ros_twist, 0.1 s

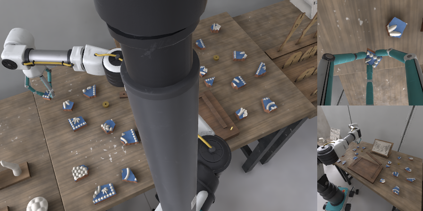R 787 -208 47, 0 1 -100, -35 94 1, 26, tips 0 -16 197, 19 9 199, -19 10 199. Base. Camera 15 95 997, 30 -45 -84, -83 -56 0

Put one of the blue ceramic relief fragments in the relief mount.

twist: {linear: {x: -0.118, y: 0.046, z: 0.035}, angular: {x: 0.00, y: -0.01, z: -0.63}}
gripper: {position: 0.011}
thumb: {thumb_x: 0.000, thumb_y: -0.013, thumb_z: 0.008}
index: {index_x: 0.009, index_y: 0.014, index_z: 0.000}
middle: {middle_x: 0.000, middle_y: 0.017, middle_z: 0.000}
cmd_vel: {linear: {x: 0.000, y: 0.000}, angular: {z: 0.00}}
